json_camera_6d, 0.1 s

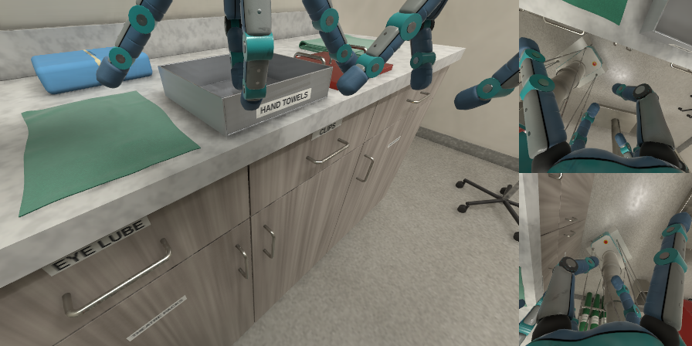R 153 -74 183, 0 78 63, 23 61 -76, 30, tips 0 -22 124, 94 0 110, 0 21 123, -90 0 114. L -12 -73 182, -1 78 63, -23 -61 76, 30, tips 0 22 123, 96 0 109, 0 -22 123, -93 0 111. Base. Head 0 39. Camera 167, 0 -78 -63
{"right": {"position": [0.153, -0.074, 0.183], "rotation": [0.973, -0.148, 0.179, 0.232, 0.611, -0.757], "gripper": 0.030, "thumb": [0.000, -0.022, 0.124], "index": [0.094, 0.000, 0.110], "middle": [0.000, 0.021, 0.123], "ring": [-0.090, 0.000, 0.114]}, "left": {"position": [-0.012, -0.073, 0.182], "rotation": [-0.974, 0.138, -0.181, -0.228, -0.614, 0.756], "gripper": 0.030, "thumb": [0.000, 0.022, 0.123], "index": [0.096, 0.000, 0.109], "middle": [0.000, -0.022, 0.123], "ring": [-0.093, 0.000, 0.111]}, "base": [0.000, 0.000, 0.000], "head": [0.001, 0.680]}

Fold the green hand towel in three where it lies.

{"right": {"position": [0.153, -0.073, 0.183], "rotation": [0.973, -0.148, 0.179, 0.232, 0.610, -0.757], "gripper": 0.030, "thumb": [0.000, -0.022, 0.124], "index": [0.096, 0.000, 0.109], "middle": [0.000, 0.021, 0.123], "ring": [-0.094, 0.000, 0.111]}, "left": {"position": [-0.013, -0.073, 0.181], "rotation": [-0.974, 0.138, -0.181, -0.228, -0.614, 0.756], "gripper": 0.030, "thumb": [0.000, 0.022, 0.123], "index": [0.096, 0.000, 0.108], "middle": [0.000, -0.021, 0.123], "ring": [-0.097, 0.000, 0.108]}, "base": [0.014, -0.005, 0.138], "head": [0.002, 0.680]}
